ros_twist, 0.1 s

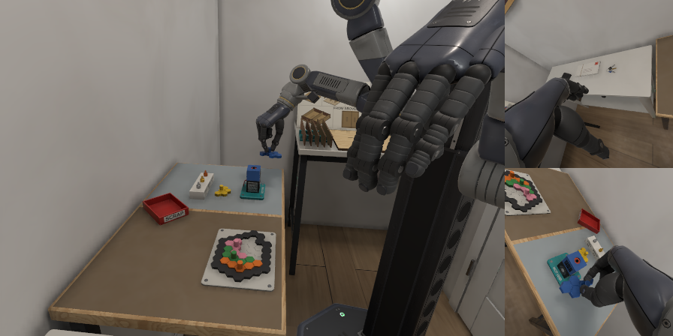R 196 -371 137, 0 0 -100, 99 -12 0, 0, tips 15 37 124, 16 58 125, 7 45 63, -10 42 56, -22 42 51. L 462 203 348, 0 0 -100, -100 0 0, 96, tips 15 12 123, 21 -106 124, 4 -106 125, -13 -107 122, -28 -104 102. Base. Camera 718 345 443, -50 -77 -39, -85 53 3

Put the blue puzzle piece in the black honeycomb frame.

right_twist: {linear: {x: 0.077, y: 0.104, z: 0.012}, angular: {x: -0.02, y: 0.01, z: 0.66}}
right_gripper: {position: 0.000}
right_thumb: {thumb_x: 0.000, thumb_y: 0.000, thumb_z: 0.000}
right_index: {index_x: 0.000, index_y: 0.000, index_z: 0.000}
right_middle: {middle_x: 0.000, middle_y: 0.000, middle_z: 0.000}
right_ring: {ring_x: 0.000, ring_y: 0.000, ring_z: 0.000}
right_little: {little_x: 0.000, little_y: 0.000, little_z: 0.000}
left_twist: {linear: {x: 0.000, y: 0.000, z: 0.000}, angular: {x: 0.00, y: 0.00, z: 0.00}}
left_gripper: {position: 0.096}
left_thumb: {thumb_x: 0.000, thumb_y: 0.000, thumb_z: 0.000}
left_index: {index_x: 0.000, index_y: 0.000, index_z: 0.000}
left_middle: {middle_x: 0.000, middle_y: 0.000, middle_z: 0.000}
left_ring: {ring_x: 0.000, ring_y: 0.000, ring_z: 0.000}
left_little: {little_x: 0.000, little_y: 0.000, little_z: 0.000}
cmd_vel: {linear: {x: 0.000, y: 0.000}, angular: {z: 0.00}}
